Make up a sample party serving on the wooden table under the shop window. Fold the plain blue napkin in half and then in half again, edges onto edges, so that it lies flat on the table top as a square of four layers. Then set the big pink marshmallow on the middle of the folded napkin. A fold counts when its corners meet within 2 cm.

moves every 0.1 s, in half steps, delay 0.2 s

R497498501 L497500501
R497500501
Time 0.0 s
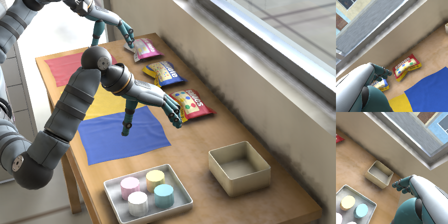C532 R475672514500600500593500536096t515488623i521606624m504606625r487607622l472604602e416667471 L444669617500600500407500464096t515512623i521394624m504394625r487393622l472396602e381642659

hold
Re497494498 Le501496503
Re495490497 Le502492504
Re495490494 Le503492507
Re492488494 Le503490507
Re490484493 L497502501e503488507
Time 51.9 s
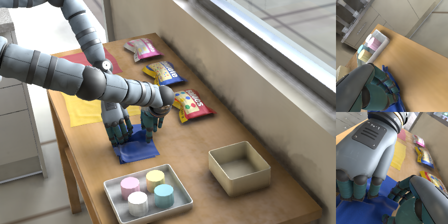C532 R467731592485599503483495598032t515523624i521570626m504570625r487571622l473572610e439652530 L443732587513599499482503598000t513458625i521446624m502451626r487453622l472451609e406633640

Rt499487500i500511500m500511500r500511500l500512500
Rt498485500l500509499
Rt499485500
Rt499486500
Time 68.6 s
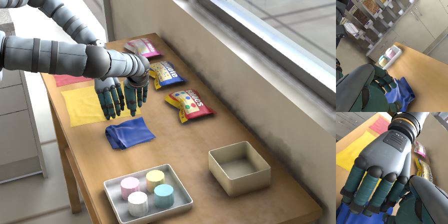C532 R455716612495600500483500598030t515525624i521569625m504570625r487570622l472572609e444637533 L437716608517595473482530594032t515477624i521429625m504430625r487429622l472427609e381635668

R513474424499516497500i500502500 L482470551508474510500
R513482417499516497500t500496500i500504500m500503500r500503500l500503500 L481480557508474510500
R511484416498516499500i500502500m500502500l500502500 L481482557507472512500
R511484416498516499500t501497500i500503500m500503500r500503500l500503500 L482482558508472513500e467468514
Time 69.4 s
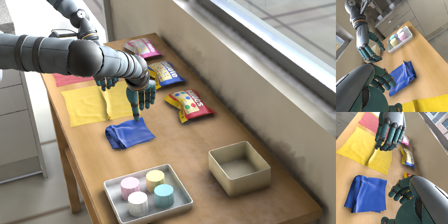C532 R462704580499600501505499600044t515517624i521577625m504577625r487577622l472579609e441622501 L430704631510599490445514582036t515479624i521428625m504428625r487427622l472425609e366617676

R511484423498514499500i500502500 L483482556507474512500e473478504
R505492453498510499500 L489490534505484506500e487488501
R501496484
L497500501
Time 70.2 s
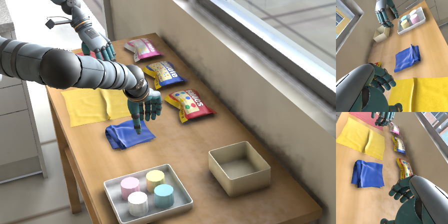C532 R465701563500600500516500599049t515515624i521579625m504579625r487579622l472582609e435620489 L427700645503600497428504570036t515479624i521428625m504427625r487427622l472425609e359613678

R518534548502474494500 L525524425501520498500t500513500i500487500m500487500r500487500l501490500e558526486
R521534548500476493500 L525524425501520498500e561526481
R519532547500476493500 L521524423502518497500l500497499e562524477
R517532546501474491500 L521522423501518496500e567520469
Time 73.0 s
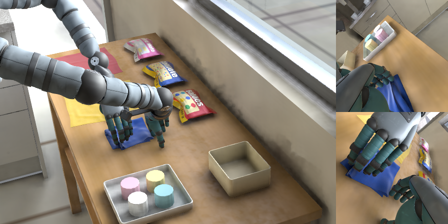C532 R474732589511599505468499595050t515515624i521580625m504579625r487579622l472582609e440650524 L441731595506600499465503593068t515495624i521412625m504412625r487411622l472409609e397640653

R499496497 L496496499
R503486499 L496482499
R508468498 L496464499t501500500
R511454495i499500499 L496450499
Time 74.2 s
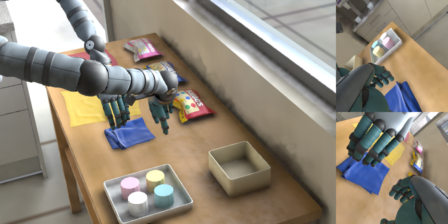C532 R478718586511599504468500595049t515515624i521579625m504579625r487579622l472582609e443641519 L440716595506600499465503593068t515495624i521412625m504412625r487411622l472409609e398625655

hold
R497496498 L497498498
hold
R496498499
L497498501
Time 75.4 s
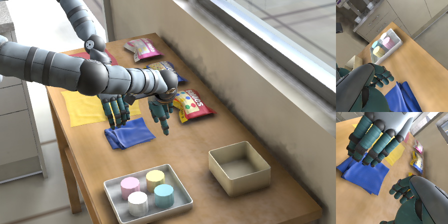C532 R478718586511599504468500595070t515504626i522591627m505588626r488564615l474572609e443641518 L440716595506600499465503594068t515495624i521412625m504412625r487411622l472409609e398625655

Ri500504499l500494469
Rl500501486
Ri500501500
Rr500500499l501500497
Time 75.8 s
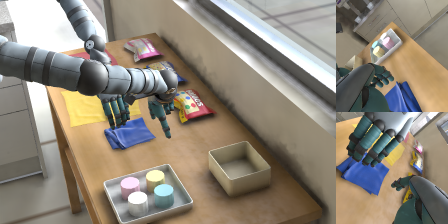C532 R478718586511599504468500595096t515488623i524605624m506606625r490540568l478539563e443641518 L440716595506600499465503594068t515495624i521412625m504412625r487411622l472409609e398625655

hold
hold
Le507494493
Le511490488
Re500502510 Le509490487
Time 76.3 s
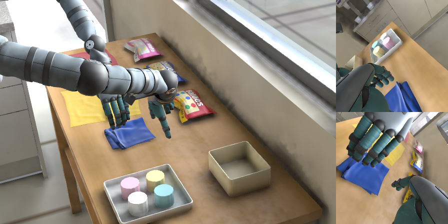C532 R478718586511599504468500595096t515488623i524606624m506606625r490540566l479539560e443641518 L440716595506600499465503594068t515495624i521412625m504412625r487411622l472409609e398624654

Re498502506 Le508492488
Le507494490
Re500502507 Le507494490
Le508494488
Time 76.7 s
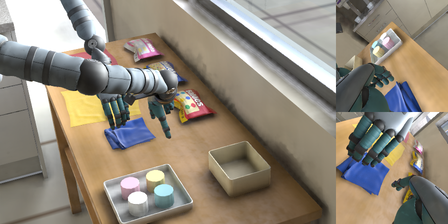C532 R478718586511599504468500595096t515488623i524606624m506606625r490540566l479539559e443641519 L440716594506600499465503593068t515495624i521412625m504412625r487411622l472409609e400621652

hold
Re502502508 Le508494488
hold
Le509494487
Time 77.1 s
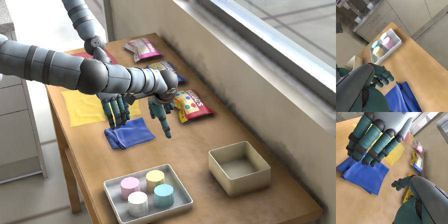C532 R478718586511599504468500595096t515488623i524606624m506606625r490540566l479539559e443641519 L440716594506600499465503593068t515495624i521412625m504412625r487411622l472409609e401619650

hold
R495498497t500508502i500498501m500498500 L498500499500498500500t500497500i500502500m500502500r500502500l500502500e507492486
R492488473498510503500t500514502i500492501m500492500 L497502493501486498500t500491500i500508500m500508500r500508500l500508500
R487474445498522506500t500517501i500489501m500488500 L501502488506474495500t500487500i500512500m500512500r500512500l500512500
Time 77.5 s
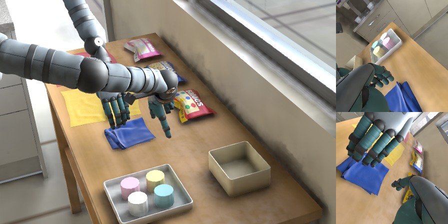C532 R478718586511599504468500595096t515488623i524606624m506606625r490540566l479539559e443640519 L440716594506600499464503593068t515495624i521412625m504412625r487411622l472409609e402617648

R481468432499526509500t500511500i500488500m500488500 L502504487507468493500t500488500i500512500m500512500r500512500l500512500
R478470429498528511500t500503500i500491500m500490500 L500504486507468493500t500489500i500512500m500512500r500512500l500511500
R482472430499528509500t500501500i500496500m500495500 L501504488507468493500t500492500i500505500m500505500r500505500l500506500
R481474432499526509500i500497500m500496500 L502506489507468493500t500498500i500505500m500505500r500505500l500504500
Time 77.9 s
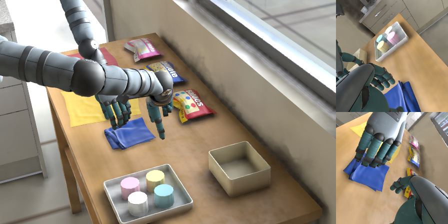C532 R475713574506600502483499599073t515505624i523592625m506593625r490540566l479539559e441633503 L441717592509599504447501585043t515482624i521424625m504424625r487424622l472423609e401621650

R477480431499524509500 L502506489509466494500t500498500e497546501
R472488430498524506500m500499500 L502504489509466494500m500501500e500548493
R468498430499522502500 L502504489508468491500t500489498i500506499m500503499e507538483
R467504431500520500500 L502504487508468491500t499500500i500501500m500501500e511532476
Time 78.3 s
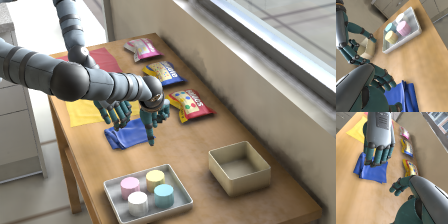C532 R471708558500600500503499600068t515505624i523588625m506588625r490540566l479539559e434628488 L442718590511598513428499569032t515477624i521431625m504430625r487430622l472428609e401630650

R464506432499518502500 L502504487507468493500t500493499i500504499m500503500e509540472
R464508432499518502500 L503506488507466493500t500504501i500497500m500499500e505550472
R466508436500518500500 L504506491508466491500m500499500e501554470
R467506439500518500500 L502506489510468492500e501554462
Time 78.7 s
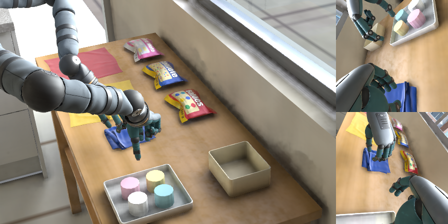C532 R463709543500600500519500598068t515505624i523588625m506588625r490540566l479539559e423626475 L443719587512597522413500549024t515472624i521434625m504432625r487430622l472428609e402639645

R472504449500516500500 L502506489509468494500
R477504460499512502500 L503504488507468493500
R487502477497506501500 L505504489507468493500
L504508491507468493500
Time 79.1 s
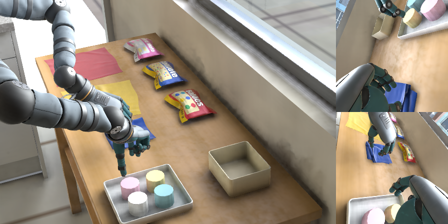C532 R458710531500600501530499595068t515505624i523588625m506588625r490540566l479539559e414626468 L444720585511595530404502528029t515475624i521431625m504431625r487430622l472428609e403647639

R496498502500500500500 L503520492506474495500
R496498502 L500532493505484496500e486544464
L498536496504492498500e477548477
L497534501e477540487
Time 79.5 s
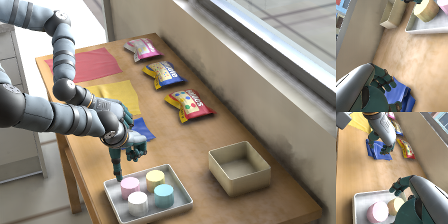C532 R456711528500600500533500594068t515505624i523588625m506588625r490540566l479539559e411626467 L445724583507592538400506504029t515475624i521431625m504431625r487430622l472428609e402656627

L496528502e482530495
L496522502e486522495
L497514501e489516495
L499508502t500498500i500501500m500502500r500503500l500502500e489512498
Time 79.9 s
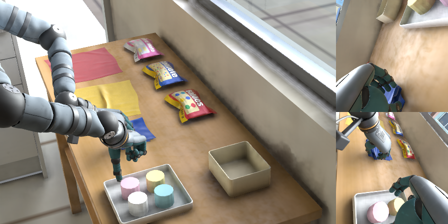C532 R456711528500600500533500594068t515505624i523588625m506588625r490540566l479539559e411626467 L445731583506592539400506502029t515475624i521431625m504431625r487430622l472429609e398664625

L496508502498506499500t501495500i500504500m500504500r500506500l500505500
L493508503499512497500m500505500l500505500
L491508503499514497500t502495500i500504500m500504500
L489508505499514497500t503496499i500501500m500501500r500503500l500503500
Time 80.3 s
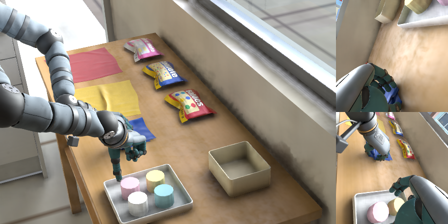C532 R456711528500600500533500594068t515505624i523588625m506588625r490540566l479539559e411626467 L445732582508592538400507505027t513475624i521433625m504434625r487434622l472432609e397665626

L492508504499512497500t504484496i500507498m500503499r500503500l500504500
L492508504501510498500t505474491i500513496m500506498r500503500
Lt505473490i500515496m500507498
L493504503t502485494i500511497r500502500l500502500
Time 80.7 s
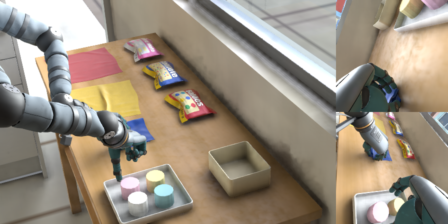C532 R456711528500600500533500594068t515505624i523588625m506588625r490540566l479539559e411626467 L444732582514592537401509514014t514465622i521436625m504437625r487438622l472436609e396665629

L492494502t501494498i500506498r500503500l500503500
L493482503t500499500i500505499r500503500l500503500
L499460502t499504502i499503500m500499501r500503500l501503500
L499446502t499510504i500500501m500498502
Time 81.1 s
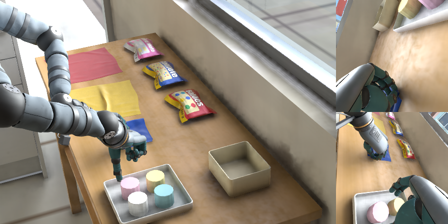C532 R456711528500600500533500594068t515505624i523588625m506588625r490540566l479539559e411626467 L443731582514592537402509516000t517453619i521440624m504443623r487441622l472439609e396664630

L497460501r500502500l500502500
L497484501
Lt499508502i500496501m500496501r500493500l500493500
Ll500493500
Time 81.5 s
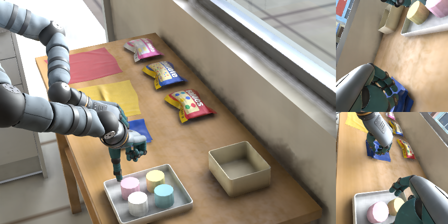C532 R456711528500600500533500594068t515505624i523588625m506588625r490540566l479539559e411626467 L444723582514592537402509516006t516462623i521441625m504441625r487444622l472442609e398661632

Ll500493500
hold
Li500501500r500500499l501500500
R496514502 L498498503493494500500t500505500i500495500m500495500r500495500l500495500
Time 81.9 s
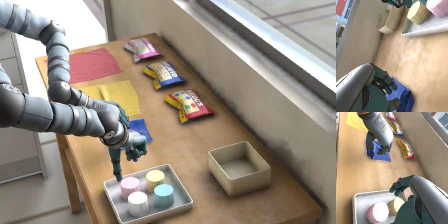C532 R456711528500600500533500594068t515505624i523588625m506588625r490540566l479539559e411626467 L444723582514592537402509516016t515469624i521437626m504437626r487437622l472435609e398661632

R498538503 L498498506484486502500t500511500i500489500m500489500r500489500l500490500
R499550502 L497498508478480500500t500511500i500489500m500489500r500489500l500489500
R497548501 L497498508477478501500
R496540502 L497498508477478501500
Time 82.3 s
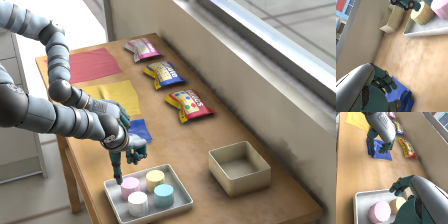C532 R456716528500600500533500594068t515505624i523588625m506588625r490540566l479539559e415628469 L444722583511594531401509508030t515475624i521430626m504430626r487430622l472428609e396662634

R496530502 L496498509477478501500
R497524501 L494498508476478500500
R497520501m500499500 L497498508476478500500
R496512502t500506500i500494500m500494500 L497500508477478501500
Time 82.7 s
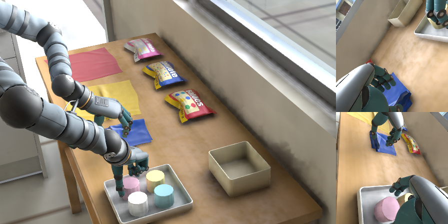C532 R456725528500600500533500594068t515505624i523588625m506588625r490540566l479539559e418631472 L443722584506599515401508490040t514480624i521426626m504426626r487425621l473423609e392665637

Rt500512500i500489500m500488500 L497500508478478500500e488506511
Rt500512500i500488500m500488500 L495508507481482499500e490506508
Rt500511500i500489500m500490500 L497520505486486500500
Rt500503500i500495500 L498526503492492502500
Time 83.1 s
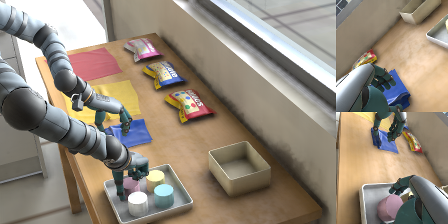C532 R456727528500600500533500594053t515512624i523581625m506580625r490540566l479539559e418632472 L443723584504600499404504473040t514481624i521426626m504426626r487425621l473423609e389667640

Rt500502500i500497500 L498526503
R499488502t500503500 L494520501
R499472502t500501500 L493514500
R497460501t500506499i500496499m500496499r500501498l500500499 L488508497
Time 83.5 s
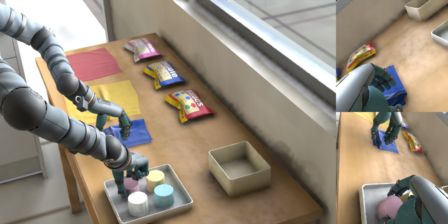C532 R456727528500600500533500594042t515517625i523573626m506574626r490540566l479539559e418631472 L443728585503600494405501468040t514481624i521426626m504426626r487425621l473423609e387669640

R496458502t500506499r500500497l501500497 L482504495
R496458502t500506499m500496499r500500497 L480500494
R497458501t500505499i500497500r500500497 L480498494
R497460501m500497499r500500497l500500498 L480500494
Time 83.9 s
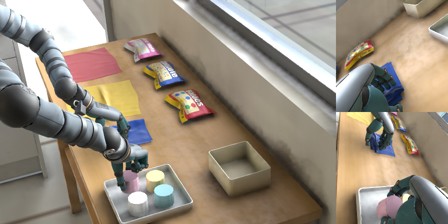C532 R456719528500600500533500594037t515519624i524571625m506572625r490540564l479539558e415628469 L440730584504600494405502468040t514481624i521426626m504426626r487425621l473423609e386670639

R496460502 L482502495
R496470502t500504500m500496500r500501498l500501498 L487504498
L490504500
R499496502i500498500 L494506501
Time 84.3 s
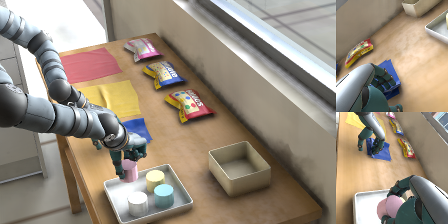C532 R456711528500600500533500594035t515521624i524570625m506572625r490540561l479539555e411626466 L437730582504600494405502468040t514481624i521426626m504426626r487425621l473423609e384671639

L497504501
Rt500503500 L498502499
Rr500500501l500500501
Rt500502500r500500502l500500502 L497494501
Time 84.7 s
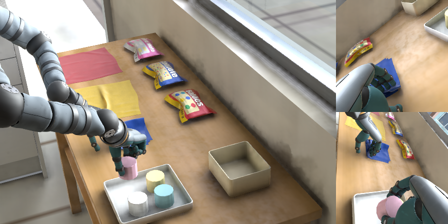C532 R457710528500600500533500594034t515521624i524569625m506570626r490541560l479540554e411626466 L436731582504600494405502468040t514481624i521426626m504426626r487425621l473423609e384672639

L497482501
Rr500500502l500499502 L498464503e512484508
L498448503e518480510
Rr500500502 L497456501e513486506
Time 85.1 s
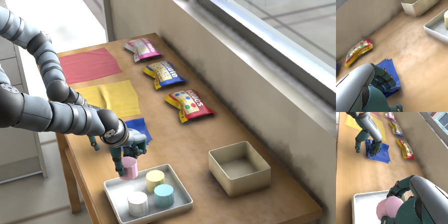C532 R457710528500600500533500594035t515520625i524569625m506570626r490541562l479540556e411626466 L436729582504600494405501468040t514481624i521426626m504426626r487425621l473423609e385670640

Rl501500501 L497478501
hold
hold
Rm500498500
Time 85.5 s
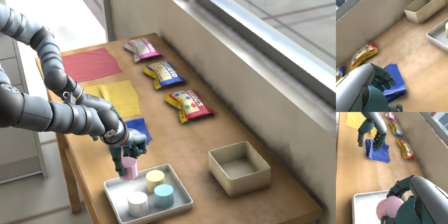C532 R456710528500600500533500594035t515520625i524569625m506570626r490541564l479539558e411626466 L436721582504600494405502468040t514481624i521426626m504426626r487425621l473423609e387668641

hold
Rl500500501
R498498503 L499500502
hold
L499500502
hold
L497500501
L502500501502502501500
L516498501513506506500
L532496503524508511500
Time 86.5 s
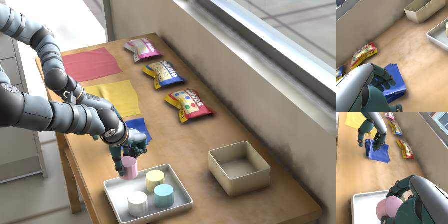C532 R457710528500600500533500594035t515520625i524569625m506570626r490541564l479539559e411626467 L436722582503600494405501468040t514481624i521426626m504426626r487425621l473423609e387668640

Rr500500501 L539496503529510515500
L539498503530512516500
L537498503530512516500
L537496503529510515500
